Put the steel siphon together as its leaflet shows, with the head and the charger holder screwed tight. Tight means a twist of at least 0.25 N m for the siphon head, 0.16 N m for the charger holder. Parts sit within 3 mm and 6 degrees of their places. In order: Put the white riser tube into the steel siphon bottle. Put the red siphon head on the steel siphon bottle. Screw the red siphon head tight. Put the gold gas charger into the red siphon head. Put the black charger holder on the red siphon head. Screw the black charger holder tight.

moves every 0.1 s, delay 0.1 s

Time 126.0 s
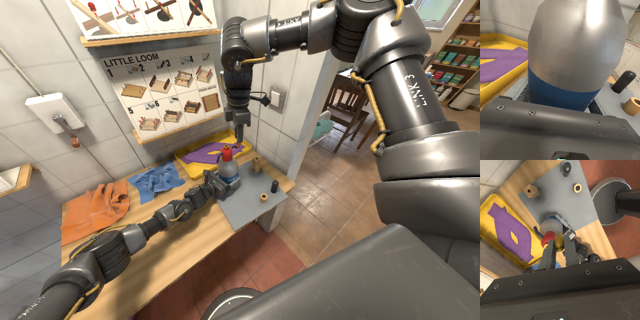C545 R493588365500600499530499405016e547504337 L486650376564517575576500435092e410613275 E478545

R477505515501484500500
R482507511500485501500
R489508508
R493509505500496500500
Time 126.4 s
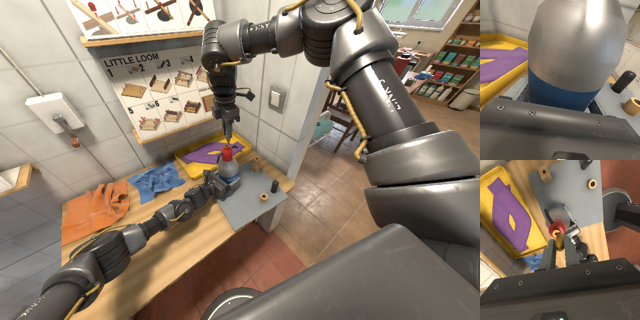C545 R483590371500600500551500414016e534506336 L486650376564517575576500435092e410613276 E478545

hold
hold
hold
hold
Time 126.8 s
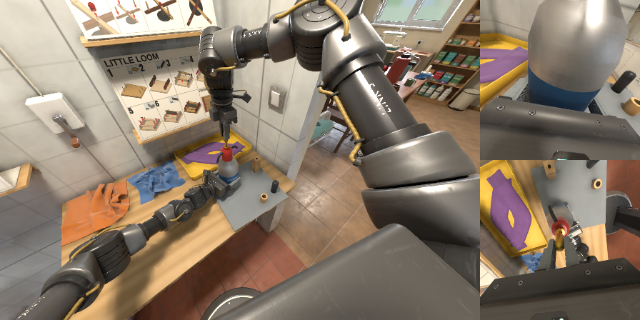C545 R482592372500600500553500415016e532507336 L486650376564517575576500435092e410613276 E478545

R501501500
R500502500
R500503500
hold
R501502500
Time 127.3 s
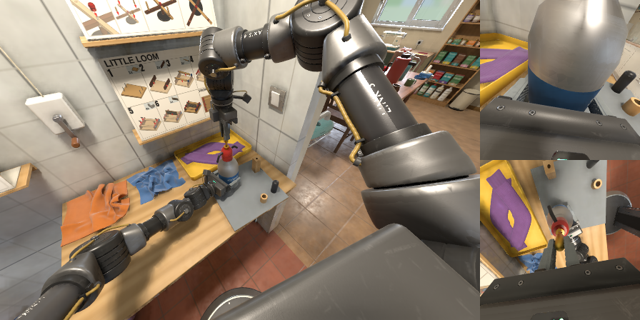C545 R482592372500600500553500415016e532508336 L486650376564517575576500435092e410613276 E478545

hold
hold
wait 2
R499500500
R499501500
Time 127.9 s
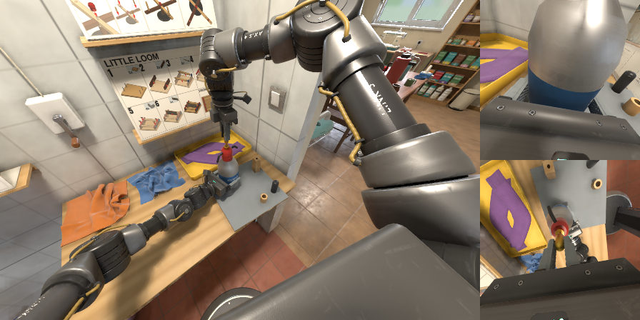C545 R482593372500600500553500415016e533508336 L486650376564517575576500435092e410613276 E478545

R499502500
hold
R500503501
R501503500
